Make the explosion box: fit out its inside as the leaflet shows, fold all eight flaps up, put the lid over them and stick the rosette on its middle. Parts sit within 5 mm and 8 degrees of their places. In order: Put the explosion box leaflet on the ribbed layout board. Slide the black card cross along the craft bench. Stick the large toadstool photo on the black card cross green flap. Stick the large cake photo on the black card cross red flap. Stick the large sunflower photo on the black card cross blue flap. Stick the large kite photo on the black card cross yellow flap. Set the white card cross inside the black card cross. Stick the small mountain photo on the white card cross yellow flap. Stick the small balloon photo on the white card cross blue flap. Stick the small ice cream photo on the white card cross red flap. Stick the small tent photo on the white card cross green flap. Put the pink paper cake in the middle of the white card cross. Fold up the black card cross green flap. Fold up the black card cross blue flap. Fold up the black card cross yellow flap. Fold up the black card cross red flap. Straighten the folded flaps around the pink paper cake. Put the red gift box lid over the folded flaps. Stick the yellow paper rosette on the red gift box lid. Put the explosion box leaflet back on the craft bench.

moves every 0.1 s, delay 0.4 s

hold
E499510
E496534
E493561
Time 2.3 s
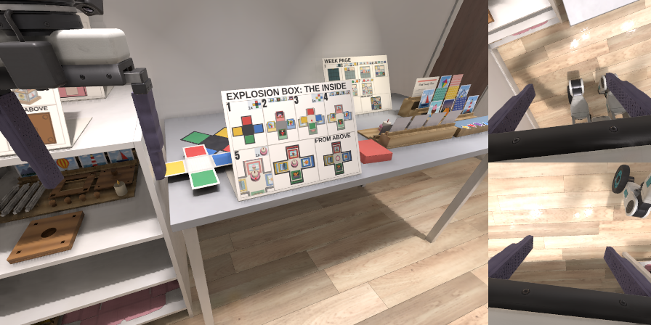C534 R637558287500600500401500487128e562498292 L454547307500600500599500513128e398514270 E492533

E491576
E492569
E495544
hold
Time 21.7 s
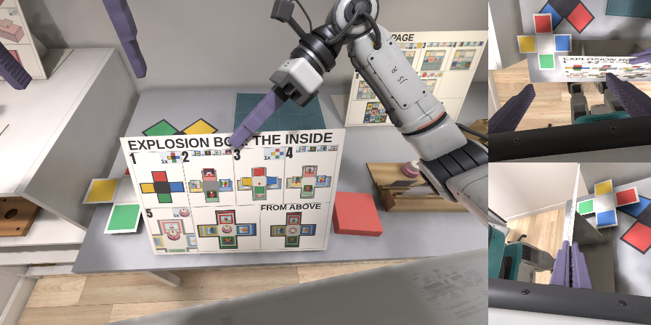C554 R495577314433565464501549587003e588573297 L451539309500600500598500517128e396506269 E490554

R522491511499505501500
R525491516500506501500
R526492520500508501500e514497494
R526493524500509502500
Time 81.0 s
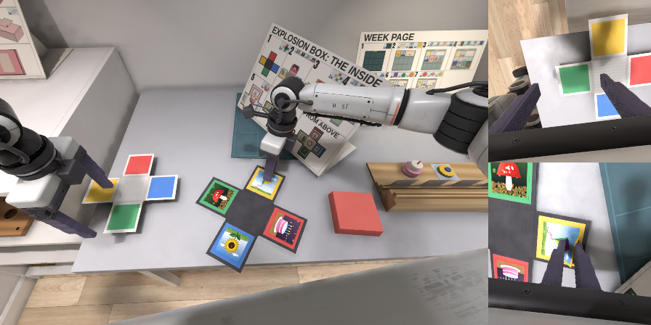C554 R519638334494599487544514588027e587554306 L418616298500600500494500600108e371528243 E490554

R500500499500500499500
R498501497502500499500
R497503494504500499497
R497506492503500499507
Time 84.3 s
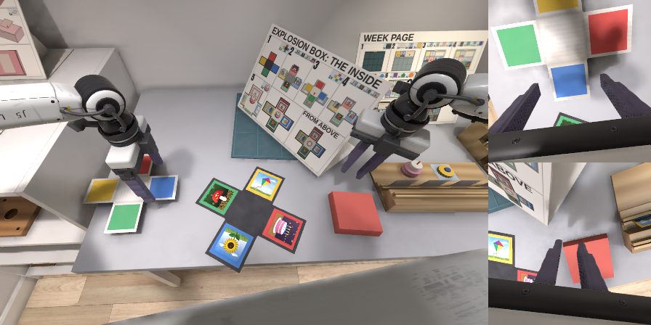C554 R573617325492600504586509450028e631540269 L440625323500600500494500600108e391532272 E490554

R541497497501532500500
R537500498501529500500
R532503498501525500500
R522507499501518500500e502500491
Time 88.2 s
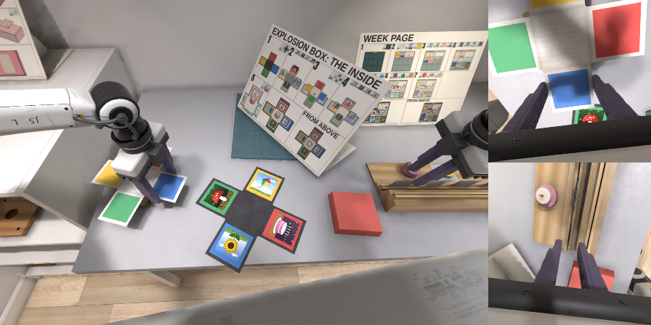C554 R610617322500599514500514401028e638533245 L449626318500600500531500595079e394532274 E490554

L533502481499532499500
L533503482499532499500e522499512
L533504482500532500500e526499513
L533505481500532500500
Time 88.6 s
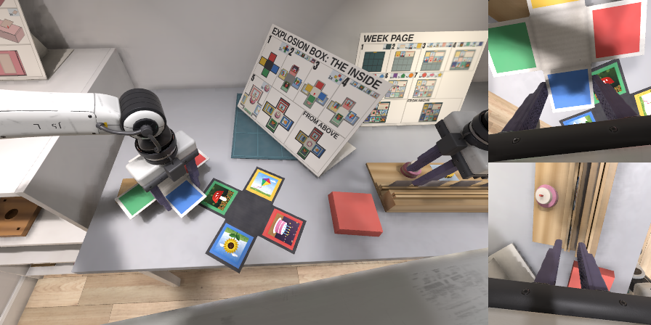C554 R610617322500599514500514401028e638533245 L463624311500600500573500568079e400531279 E490554

L532506480500533499500
L531508482500533499500
L529510484500532500500
L525514487500528500500
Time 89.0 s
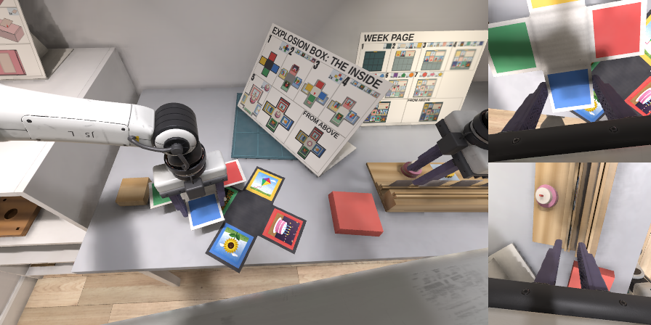C554 R610616322500599514500514401028e638533244 L478625302500600500597501526079e410531284 E490554

L519517490500524499500
L510516495500515499500
L503512498
L500507500500501500500
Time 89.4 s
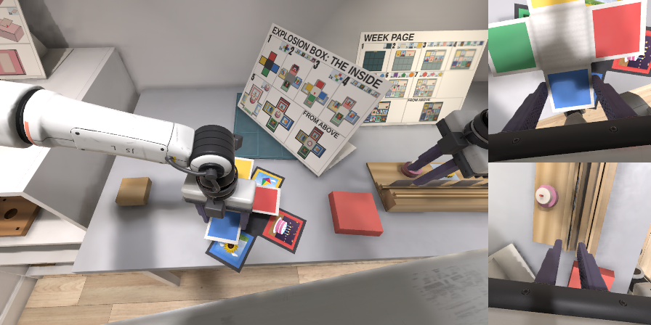C554 R610616322500599514500514401028e638533244 L491628294500600500597500476079e421534289 E490554

hold
hold
hold
L500505500501500500500
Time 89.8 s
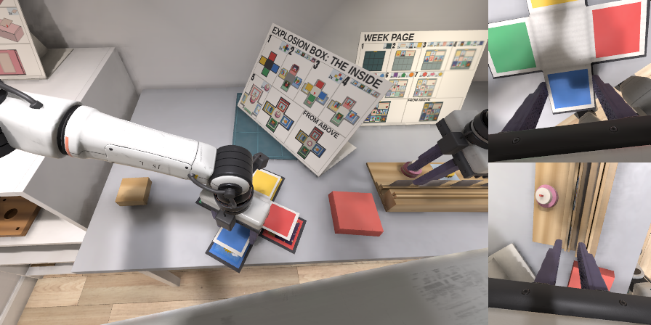C554 R610616322500599514500514401028e638533244 L496635292500600500589500454079e427538290 E490554

L500510499501501500500
L500511499
L500509500
L500506500
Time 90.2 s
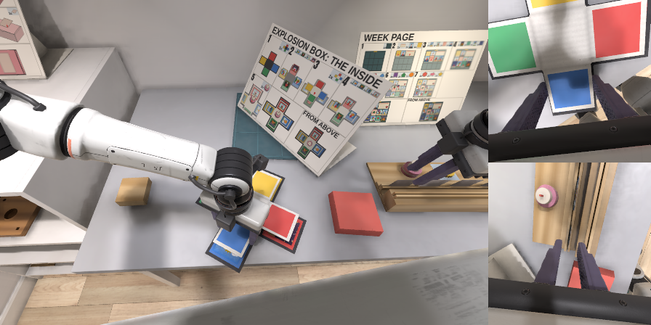C554 R610616322500599514500514401028e638533244 L496636292500600500589500454079e427539290 E490554

L500504500500500500525
L500502500
hold
hold
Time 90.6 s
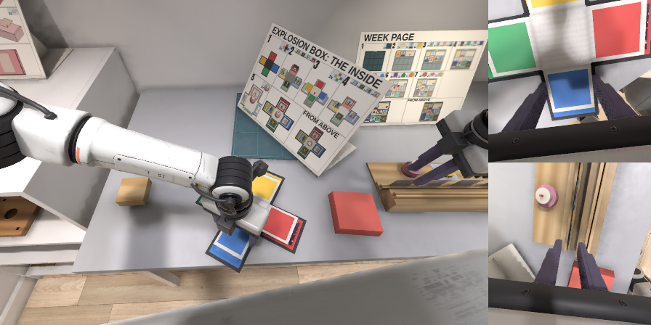C554 R610616322500599514500514401028e638533244 L496640291500600500588500453079e428541290 E490554

hold
L500500500
hold
hold
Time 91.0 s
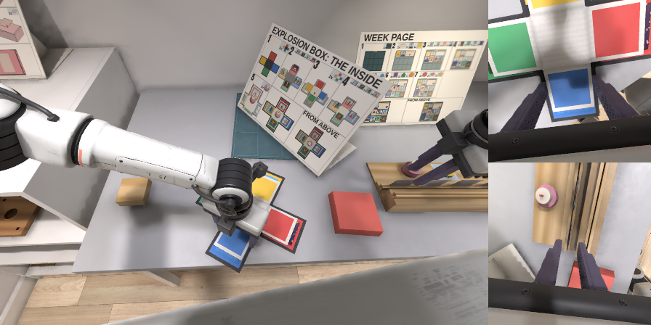C554 R610616322500599514500514401028e638533244 L496641291500600500588500453093e428542290 E490554

R500508501 L500493500
R501515503 L498485500500499500500
R501519503 L490476501500492500500
R501519503 L479470502500484500500
R500515502 L465473503499477500500
R500509502500500500472 L453480505499472500510e455482484
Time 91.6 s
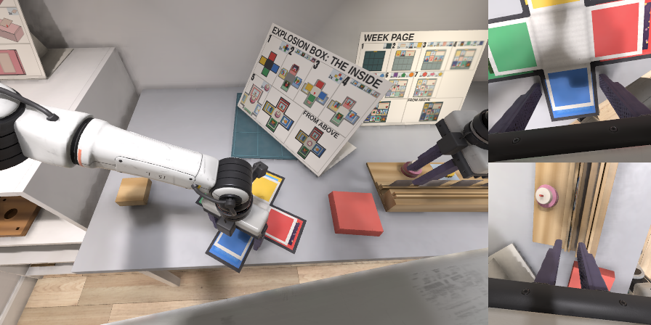C554 R610618322500599514500514401028e638533245 L496640291500600500588500453104e428541290 E490554

L447484505500470500500
L446486504500469501500
L445488504499469501500
L445488506499470500500
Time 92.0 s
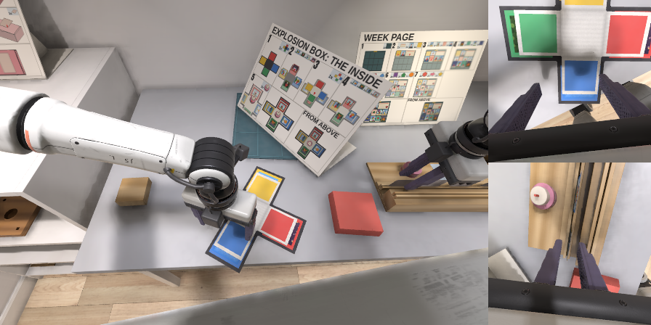C554 R610625323500599514500514401028e638534248 L487628292500600500596500473104e417534287 E490554

L444489505500470500500
R500500500 L444490505500470501500
L444491505499470501500e470495461
L445492506499470501500e475496463
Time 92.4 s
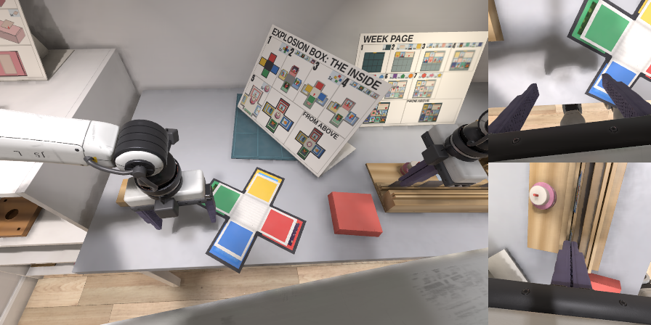C554 R610627323500599514500514401000e638535249 L464623295500600500598500519114e396529276 E490554

L451493505500473501500e480500467
L457495504500477501500e485500472
L467498503500482501500
L477499503500487501500
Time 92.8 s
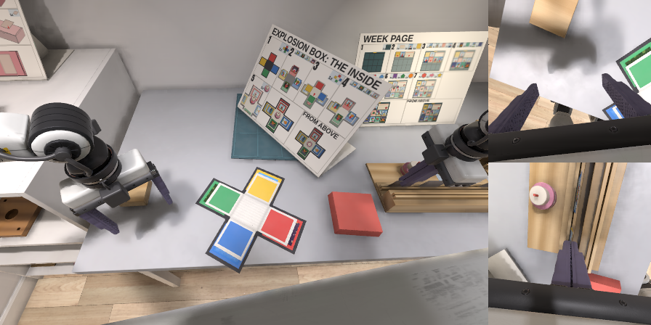C554 R610627324500599514500514401000e638535249 L439618297501600500579500561114e379526258 E490554

L488500502500493501500
hold
hold
L500500499500500500500
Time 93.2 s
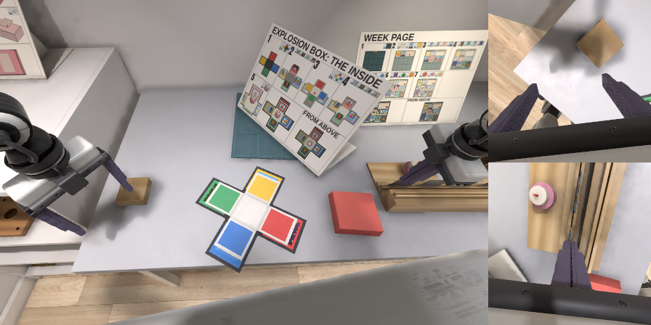C554 R610626323500599514500514401000e638534249 L421615298500600500553500585114e372526245 E490554

hold
hold
R500493500
R500484499500499500500
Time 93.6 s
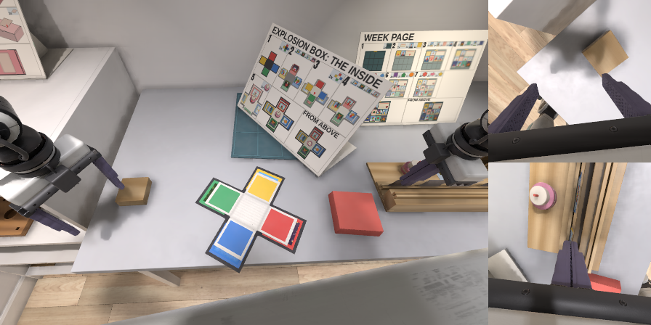C554 R610626323500599514500514401000e638534248 L418615299500600500547500588114e371527244 E490554

R495476497501494500500
R487474496501487500500
R473481497500478500500
R461490498500470500500
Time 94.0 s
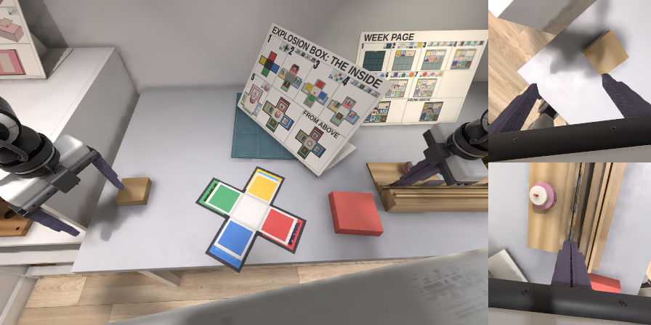C554 R610625323500599514500514401000e638534248 L418615299500600500547500588114e371527243 E490554

R455496498501467501500
R453498498501467501500
R453499499500467501500
R453501499500467501500
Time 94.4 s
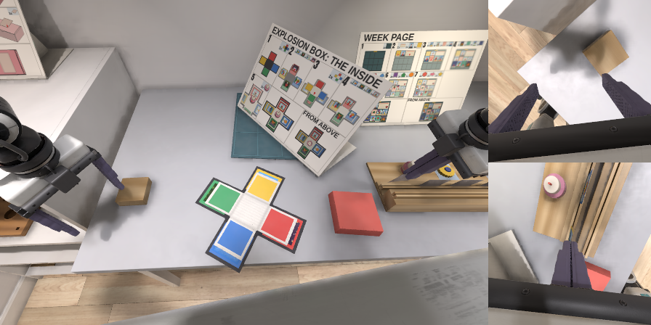C554 R604616322497599515519515403000e638533246 L418615299500600500547500588114e371527244 E490554

R453502498500467501500
R453502497501467501500e489506531
R454502496501467501500e487506531
R455503497500467501500e484505534
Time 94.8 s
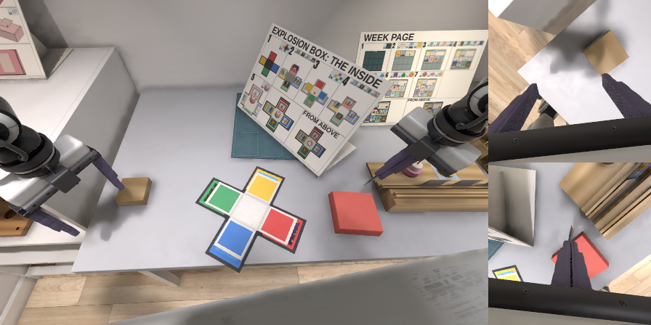C554 R584614321490599512564516425000e636536254 L418615299500600500547500588114e371527243 E490554

R456504497500467501500e480509535
R456503498500468501500e477510535
R454504496500468502500e474508535
R454505496500467502500
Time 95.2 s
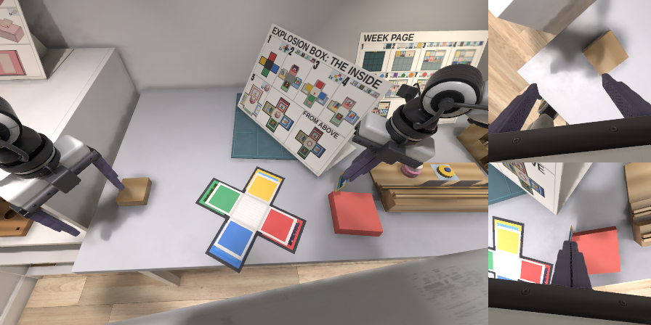C554 R563615320484599506592517465000e632539268 L418615299500600500547500588114e371527243 E490554

R454506496500467501500
R455507497500467501500
R456508497500467501500
R457509497500468501500
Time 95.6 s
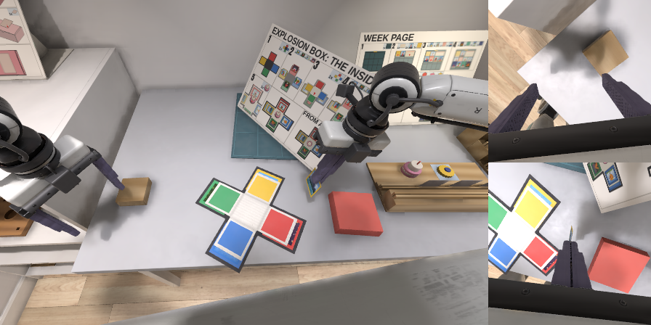C554 R544617318482598497597518514000e621543284 L418615299500600500547500588114e371527243 E490554

R462511497500471501500
R469513498500475501500
R480514500500482501500
R490513500500488501500
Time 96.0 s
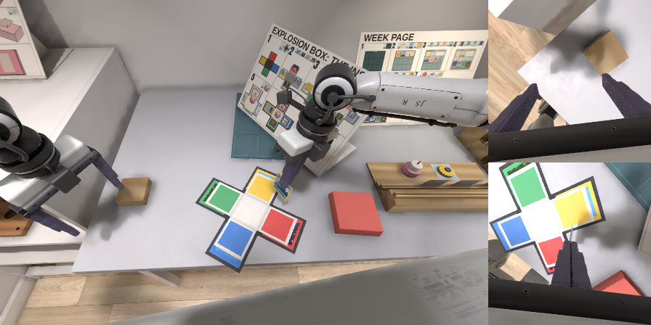C554 R524620317485598488578520559000e605547298 L418615299500600500547500588114e371527243 E490554

R497508500500494501500
hold
R500500501
hold
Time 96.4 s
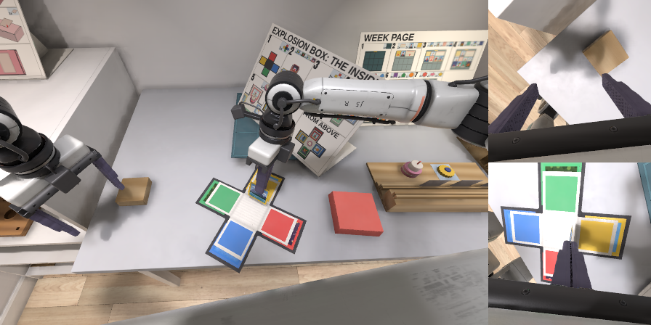C554 R511625316490598482551521584000e589551306 L418615299500600500547500588114e371527243 E490554

hold
R502502502
R504504506
R506505510500499499500
R507505513
